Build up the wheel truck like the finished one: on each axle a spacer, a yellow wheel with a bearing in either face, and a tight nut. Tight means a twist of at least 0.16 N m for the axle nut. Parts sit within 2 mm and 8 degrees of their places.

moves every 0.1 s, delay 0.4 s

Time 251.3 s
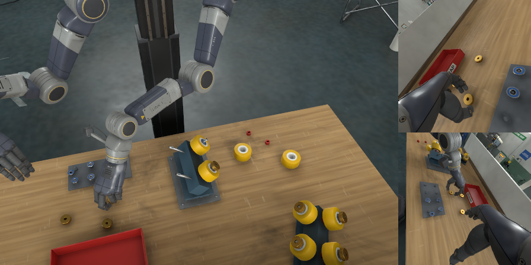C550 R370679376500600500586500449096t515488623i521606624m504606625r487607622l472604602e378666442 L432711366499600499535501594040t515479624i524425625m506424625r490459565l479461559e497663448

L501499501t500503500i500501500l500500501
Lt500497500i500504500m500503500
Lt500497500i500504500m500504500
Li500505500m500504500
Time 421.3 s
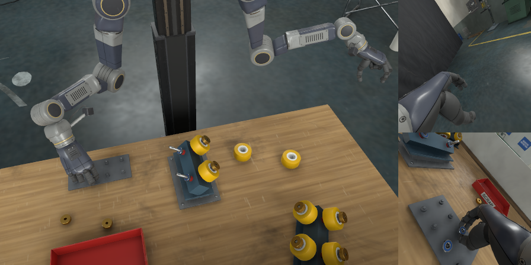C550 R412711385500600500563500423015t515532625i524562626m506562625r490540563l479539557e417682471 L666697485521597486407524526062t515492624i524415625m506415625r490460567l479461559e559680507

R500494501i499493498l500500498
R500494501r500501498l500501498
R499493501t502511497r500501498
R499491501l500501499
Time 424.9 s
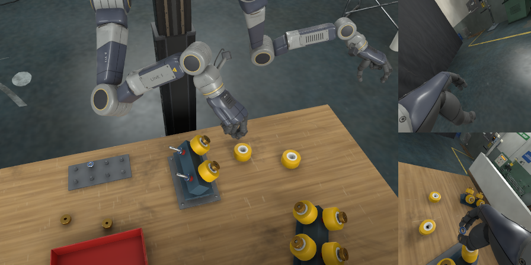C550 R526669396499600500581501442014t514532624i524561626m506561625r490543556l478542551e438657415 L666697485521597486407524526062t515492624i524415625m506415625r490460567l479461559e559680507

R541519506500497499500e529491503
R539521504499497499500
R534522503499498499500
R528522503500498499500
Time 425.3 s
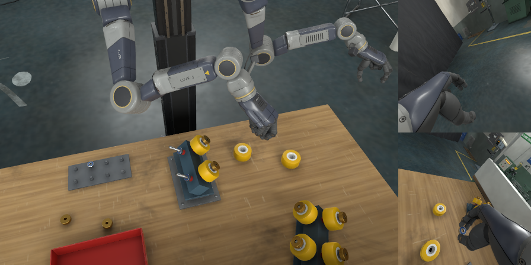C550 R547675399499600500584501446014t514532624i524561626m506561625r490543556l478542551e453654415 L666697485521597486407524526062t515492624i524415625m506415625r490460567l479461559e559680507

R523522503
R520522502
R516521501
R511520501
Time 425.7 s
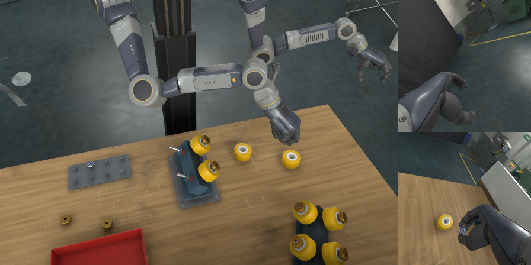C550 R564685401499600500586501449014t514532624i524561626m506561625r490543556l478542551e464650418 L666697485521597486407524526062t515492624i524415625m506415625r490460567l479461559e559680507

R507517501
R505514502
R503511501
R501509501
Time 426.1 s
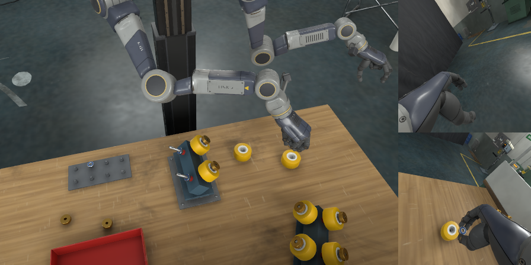C550 R572695402500600500586500449014t514532624i524561626m506561625r490543556l478542551e471650422 L666697485521597486407524526062t515492624i524415625m506415625r490460567l479461559e559680507

R499509500
R498509500
R498508501499500500500
R498506501
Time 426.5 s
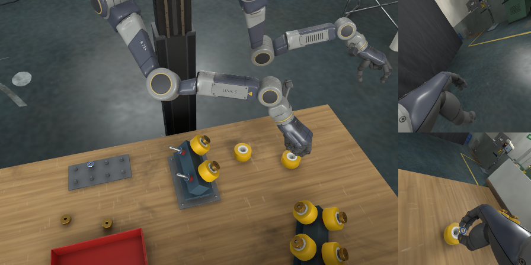C550 R574700402500600500586500449014t514532624i524561626m506561625r490543556l478542551e473651424 L666697485521597486407524526062t515492624i524415625m506415625r490460567l479461559e559680507

R498503501
hold
hold
hold
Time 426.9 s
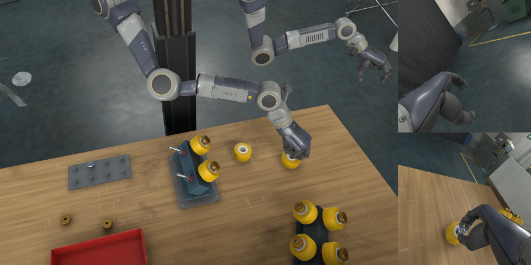C550 R574704402500600499586500449014t514532624i524561626m506561625r490543556l478542551e473651425 L666697485521597486407524526062t515492624i524415625m506415625r490460567l479461559e559680507

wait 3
R500499501
R500499500501500499500
hold
R499500500501500499500t503512497i498491497
hold
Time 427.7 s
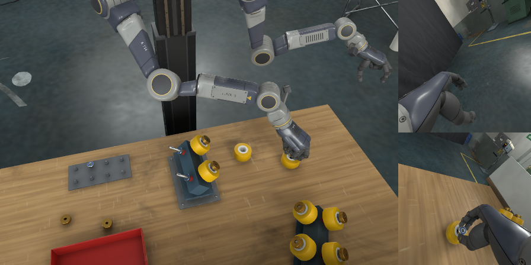C550 R574705402500600499586500449014t514532624i524561626m506561625r490543556l478542551e473652425 L666697485521597486407524526062t515492624i524415625m506415625r490460567l479461559e559680507

R499500501500500499500
R499500501500500499500
R499500501501500499500
hold
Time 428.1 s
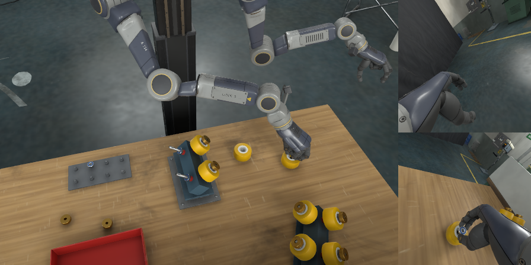C550 R574705402501600501586500449014t515532624i523561626m506561625r490543556l478542551e473652425 L666697485521597486407524526062t515492624i524415625m506415625r490460567l479461559e559680507

R499499501
hold
hold
hold
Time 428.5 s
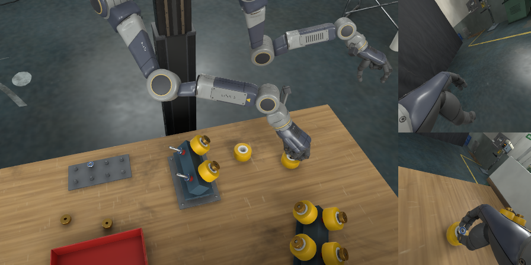C550 R575705402502600502586499449014t515532625i523561626m506561625r490543556l478542551e473652425 L666697485521597486407524526062t515492624i524415625m506415625r490460567l479461559e559680507

hold
Rt501512496i499491497m500497499
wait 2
R499499500
hold
R498499501
hold
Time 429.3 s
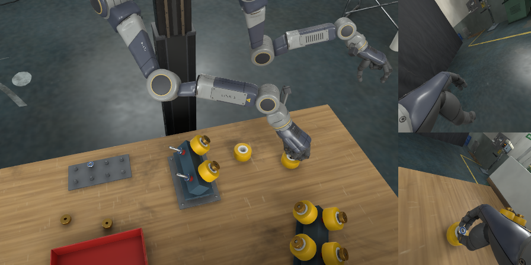C550 R575705402502600502586499449014t514532624i524561626m506561625r490543556l478542551e473652425 L666697485521597486407524526062t515492624i524415625m506415625r490460567l479461559e559680507

hold
hold
hold
R499500500
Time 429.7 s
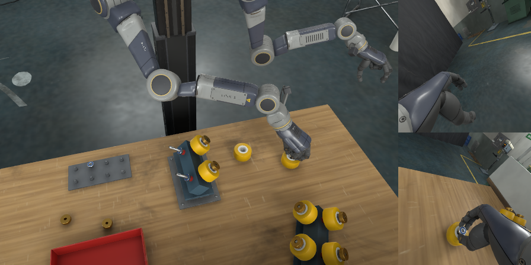C550 R574705402502600502586499449014t514532624i524561626m506561625r490543556l478542551e473652425 L666697485521597486407524526062t515492624i524415625m506415625r490460567l479461559e559680507

hold
hold
R498498501
hold
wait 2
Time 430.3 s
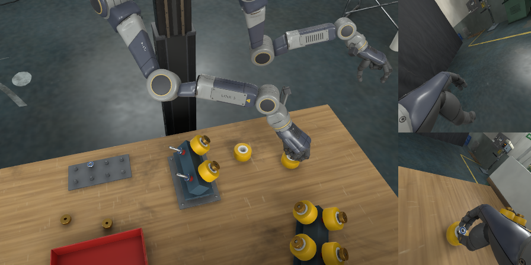C550 R575705401502600502586499449014t514532624i524561626m506561625r490543556l478542551e473652425 L666697485521597486407524526062t515492624i524415625m506415625r490460567l479461559e559680507

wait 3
Rt501506499i499495499m500498500
Rt500499500i500499500m500499500
Rt500498500i500502500m500501500
Rt500498500i500503500m500503500
Rt500497500i500504500m500505500
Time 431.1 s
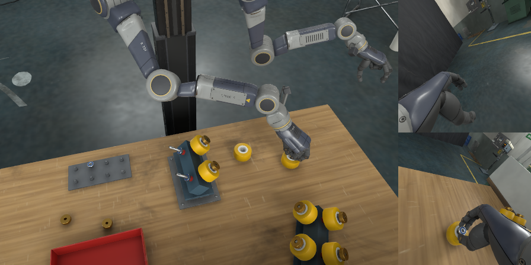C550 R574705402502600502586499449014t514532624i524561626m506561625r490543556l478542551e472652425 L666697485521597486407524526062t515492624i524415625m506415625r490460567l479461559e559680507

Rt500495500i500507500m500506500r500499502l500499501
Rt501497500i500505500m500504500r500500504l501497503
Rt501498500i500503499r500499504l501498505
Rm500501500r501497504
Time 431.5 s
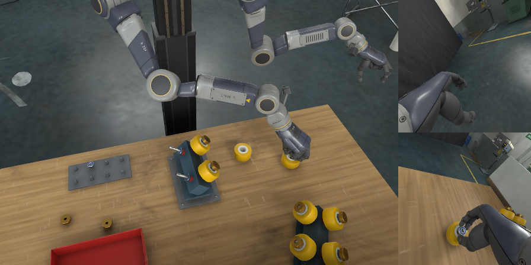C550 R574705402502600502586499449019t514529624i524563626m506563625r490543556l478542551e472652425 L666697485521597486407524526062t515492624i524415625m506415625r490460567l479461559e559680507

Rr500498504l500500502
Rr500499504l500500503
Rr500501503
Rr500500502l500500503
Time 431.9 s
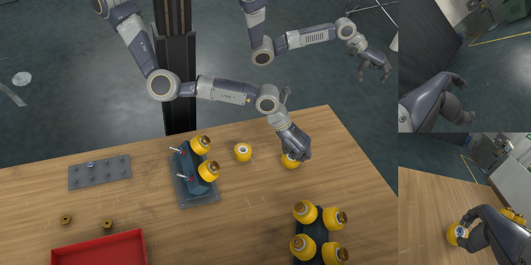C550 R574705402502600502586499449027t515526624i524569626m506568625r490543559l479539554e472652425 L666697485521597486407524526062t515492624i524415625m506415625r490460567l479461559e559680507

Rr500500502
hold
hold
hold
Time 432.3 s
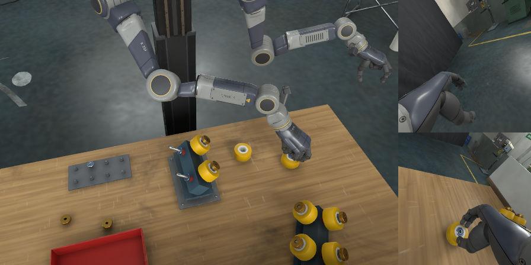C550 R574705402502600502586499449028t515525624i524568625m506568625r490541565l478539558e472652425 L666697485521597486407524526062t515492624i524415625m506415625r490460567l479461559e559680507

hold
R500499501499500501500t500491500i500508500m500509500
R500498501498500502500t500496500i500504500m500504500
R500498502498500502500t500489500i500511500m500511500
Rt500484500i500516500m500516500
Rt500480500i500520500m500520500
R498499500
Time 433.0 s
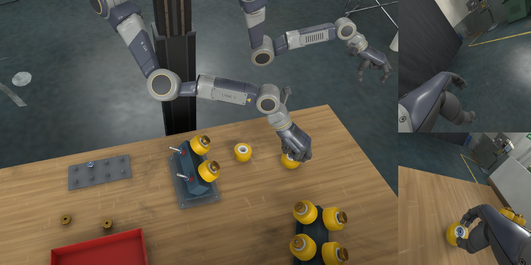C550 R575705401501600500586500449038t515520625i524574625m506574625r490541566l478539559e473652425 L666697485521597486407524526062t515492624i524415625m506415625r490460567l479461559e559680507

hold
hold
hold
hold
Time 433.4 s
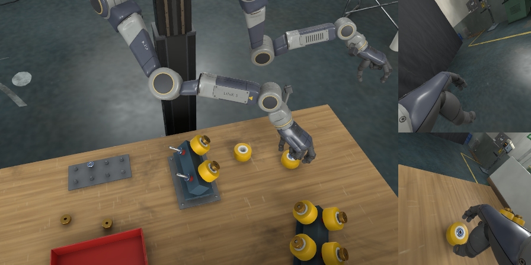C550 R575705402500600500586500449072t515504625i524591625m506591626r490541566l478539559e474651425 L666697485521597486407524526062t515492624i524415625m506415625r490460567l479461559e559680507

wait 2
R498503501
R498506501
R499508501
R500508500
R499508500e502498500
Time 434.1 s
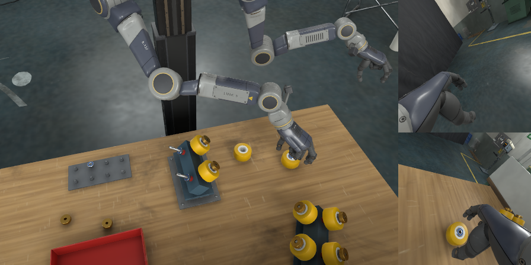C550 R575705402500600500586500449080t515499624i524594625m506594625r490541566l478539559e474651425 L666697485521597486407524526062t515492624i524415625m506415625r490460567l479461559e559680507

R498508500
R498506500
R498505501
R499502501
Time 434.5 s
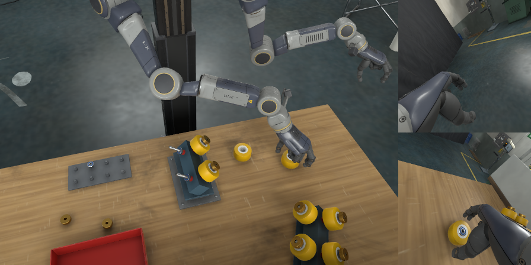C550 R575709402499600500586500449080t515499624i524594625m506594625r490541566l478539559e474652426 L666697485521597486407524526062t515492624i524415625m506415625r490460567l479461559e559680507

hold
R499499501
Rt500504500i500495500m500496500
Ri500494500m500495500
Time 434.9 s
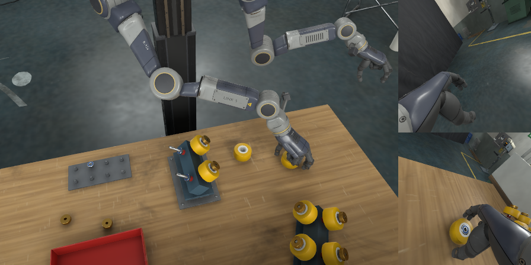C550 R574712401500600500586500449080t515499624i524594625m506594625r490541566l478539559e474652426 L666697485521597486407524526062t515492624i524415625m506415625r490460567l479461559e559680507

Rt500504500m500495500
Rt500503500m500498500
Rt501511500i499494500m500495499r500500498l501500499
Rt500504500i500494500m500495500r500499500l501500501
Rt500504500i500494500m500495500
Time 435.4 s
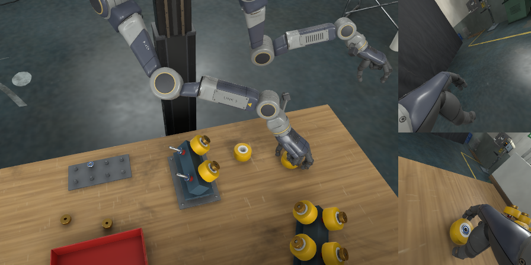C550 R575712401500600500586500449072t515502624i524589625m506591625r490541566l478539559e474652426 L666697485521597486407524526062t515492624i524415625m506415625r490460567l479461559e559680507

Rt500503500i500495500m500495501r500500501l500500501
Ri500495500m500495500
Rt500504500i500499500m500495500
Rt500499500m500495500
Rt500502500i500498500m500499500
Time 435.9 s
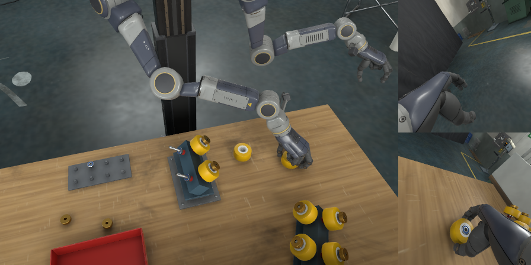C550 R575712401500600500586500449059t515509625i524582625m506584625r490540566l479539560e474652426 L666697485521597486407524526062t515492624i524415625m506415625r490460567l479461559e559680507

Rt501513499i499492500m500494499r500500498l500500498
Rt501526496i499488499m500490497r500500497
Rt502531494i499486498m500487496l501500497
Rr500500497
Rt502530493i498484497m500485496r500500497l501501497
Rt502530494
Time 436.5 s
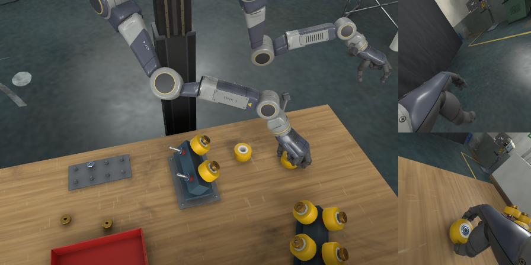C550 R575712401500600500586500449054t515511625i524580625m506579625r490540565l479539559e474652426 L666697485521597486407524526062t515492624i524415625m506415625r490460567l479461559e559680507

Rr500500497l500500498
Rl500500498
Rr500501497l500500498
hold
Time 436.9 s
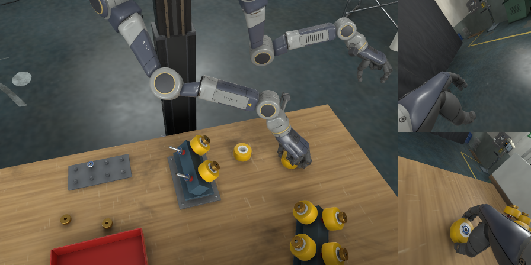C550 R575712401500600500586500449052t515512624i524579625m506579625r490540561l479540555e474652426 L666697485521597486407524526062t515492624i524415625m506415625r490460567l479461559e559680507

R498498501r500501498l500501498
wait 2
Rt503531494r499501499l500501499
hold
R499497501
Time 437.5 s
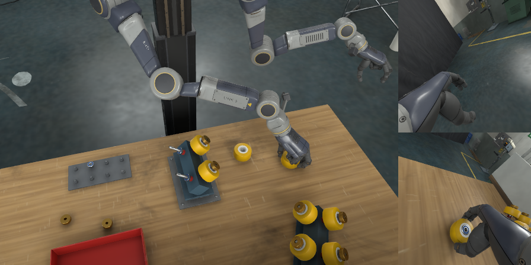C550 R574712401500600500586500449052t515512624i524579625m506579625r490541557l479541552e474652426 L666697485521597486407524526062t515492624i524415625m506415625r490460567l479461559e559680507

R498493501
R498488500r500501499
R498485500
R498483500
R498481501
R496478501
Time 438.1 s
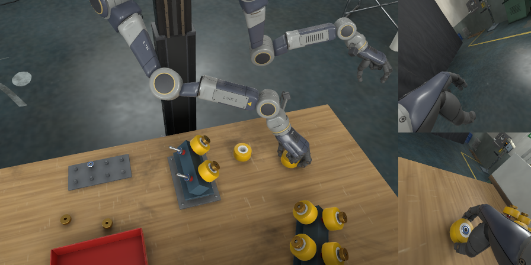C550 R574710402500600500586500449052t515512624i524579625m506579625r490542556l478542551e474652426 L666697485521597486407524526062t515492624i524415625m506415625r490460567l479461559e559680507

R494474500
R491471498
R489468497
R486466496e492492488
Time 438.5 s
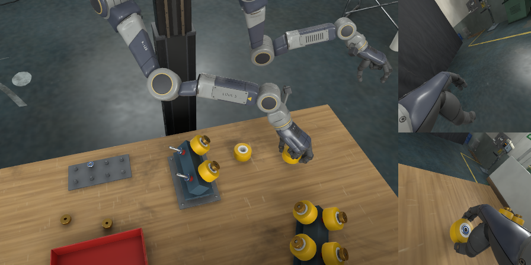C550 R574704401500600499586500449052t515512624i524579625m506579625r490543556l478542551e473651424 L666697485521597486407524526062t515492624i524415625m506415625r490460567l479461559e559680507

R482465497
R477467495
R472470492
R467473489501502500500
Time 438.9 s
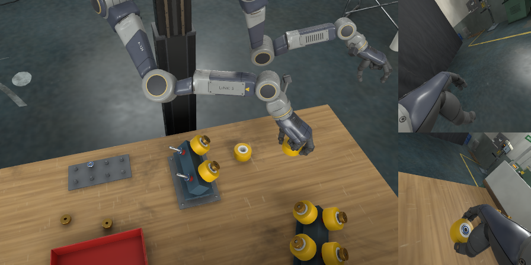C550 R570689400500600499586500449052t515512624i524579625m506579625r490543556l478542551e469649419 L666697485521597486407524526062t515492624i524415625m506415625r490460567l479461559e559680507

R463475487503505498500e475502490
R460478487505507497500
R458483487506510497500
R458486487506512496500
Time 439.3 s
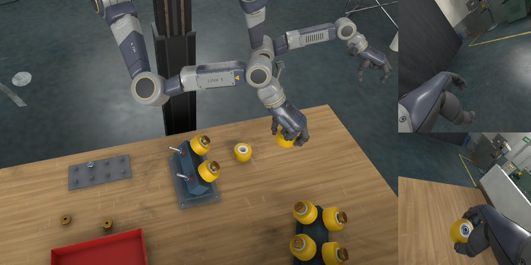C550 R560676397500600499586500449052t515512624i524579625m506579625r490543556l478542551e461649415 L666697485521597486407524526062t515492624i524415625m506415625r490460567l479461559e559680507

R458488487507513495500
R457492486508513495500e471511503
R456495486508514495500
R457496487508514495500
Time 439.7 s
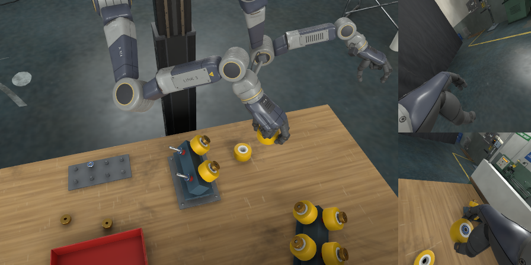C550 R545668392505600505580499440052t515512624i524579625m506579625r490543556l478542551e451651413 L666697485521597486407524526062t515492624i524415625m506415625r490460567l479461559e559680507

R460497488508514495500
R462497489508514495500
R463498490508514495500
R463499490507514495500
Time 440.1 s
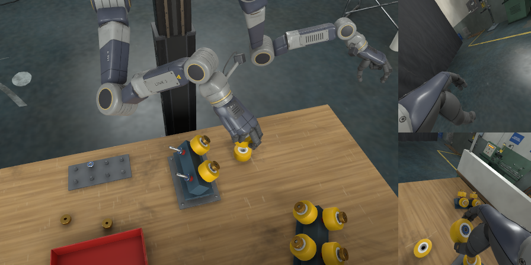C550 R524664385516598515564501423052t515512624i524579625m506579625r490543556l478542551e435659416 L666697485521597486407524526062t515492624i524415625m506415625r490460567l479461559e559680508

R464500489507514495500e483508512
R465501489508514495500
R466503491508513495500
R467505492508514495500
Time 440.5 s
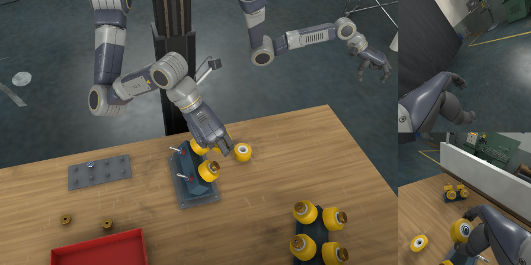C550 R510663381527594521548506413052t515512624i524579625m506579625r490543556l478542551e429663421 L666697485521597486407524526062t515492624i524415625m506415625r490460567l479461559e559680508

R469506492507514495500
R470508491507514495500
R471509491507514494500
R473510492507513495500
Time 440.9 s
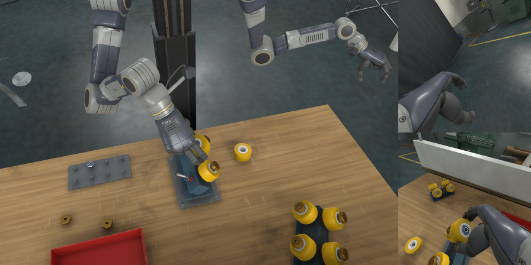C550 R494664376541588525527515405052t515512624i524579625m506579625r490543556l478542551e422668428 L666697485521597486407524526062t515492624i524415625m506415625r490460567l479461559e559680508

R476510493507512496500
R480510494506512496500
R484510495505511496500
R488510497505509496500
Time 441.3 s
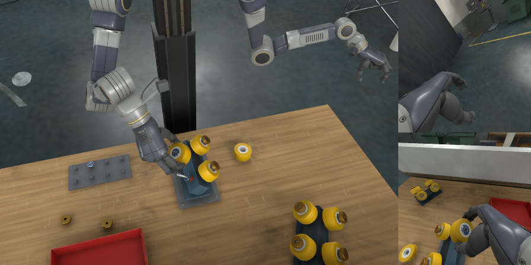C550 R481667371554581524507524403052t515512624i524579625m506579625r490543556l478542551e420672435 L666697485521597486407524526062t515492624i524415625m506415625r490460567l479461559e559680507

R492511499505508497500
R495511500504507497500
R498511501503506498500
R501510502502504499500
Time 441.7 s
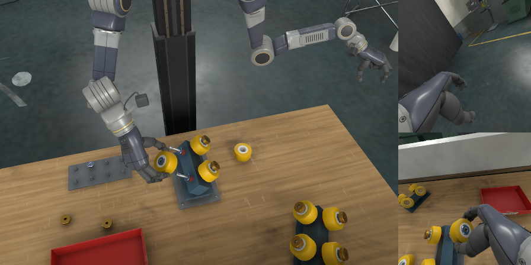C550 R474671369562576521494532405052t515512624i524579625m506579625r490543556l478542551e420674439 L666697485521597486407524526062t515492624i524415625m506415625r490460567l479461559e559680507

R505510503
R506509502
R506507501
R505505502
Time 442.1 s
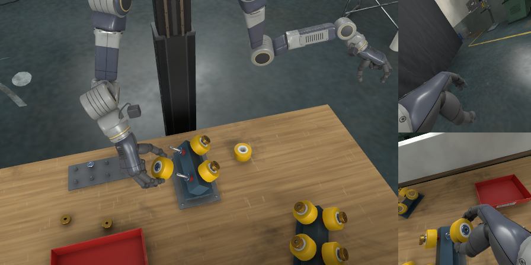C550 R473677368568571519485539409052t515512624i524579625m506579625r490543556l478542551e421677444 L666697485521597486407524526062t515492624i524415625m506415625r490460567l479461559e559680507

R504504502
R503503502
Re497500501
hold
